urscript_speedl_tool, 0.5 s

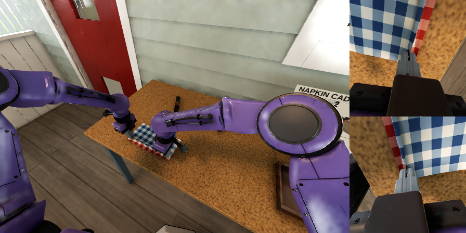R -36 547 313, 0 100 0, 47 0 88, 2. L -228 547 418, 0 100 0, -47 0 -88, 2. Base. Camera 574, 0 70 71, 100 0 0

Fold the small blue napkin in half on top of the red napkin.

speedl(in_tool([-0.002, -0.002, 0.004, 0.00, 0.00, 0.00]), a=5) # right
rq_move(254) # right
speedl(in_tool([0.000, 0.004, 0.002, 0.00, 0.00, 0.00]), a=5) # left
rq_move(253) # left
set_base([0.000, 0.000, 0.000])
